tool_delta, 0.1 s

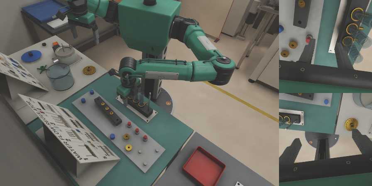R -240 466 741, 0 100 0, -91 0 42, 110. L -36 687 553, 0 100 1, 67 -1 74, 43. Camera 826, 2 75 66, 100 -2 0

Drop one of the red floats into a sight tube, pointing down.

R500500500 L471468537501499500500
